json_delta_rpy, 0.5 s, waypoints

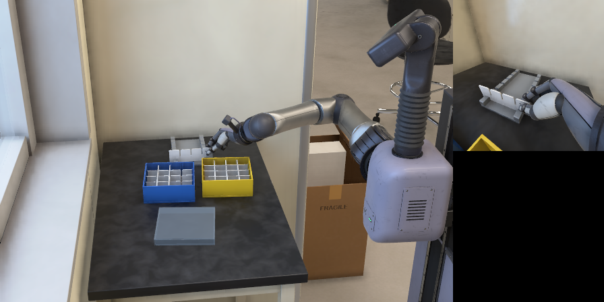R 484 -380 37, 72 4 -70, 6 -100 1, 0, tips 12 35 104, 20 44 105, 4 44 105, -8 34 50. Base. Camera 559 1257 845, -7 -89 -44, -100 8 0

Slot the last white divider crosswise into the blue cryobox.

{"arm": {"position": {"x": 3.0, "y": 5.8, "z": 65.2}, "rotation": {"roll": -2.1, "pitch": 2.4, "yaw": 2.0}, "thumb": {"thumb_x": 4.6, "thumb_y": 28.4, "thumb_z": -15.7}, "index": {"index_x": -3.9, "index_y": -15.5, "index_z": -7.4}, "middle": {"middle_x": 0.5, "middle_y": -12.4, "middle_z": -7.3}, "ring": {"ring_x": 0.0, "ring_y": 1.8, "ring_z": -3.6}}, "base": {"forward": 0.0, "left": -0.1, "turn_left": 0.0}}
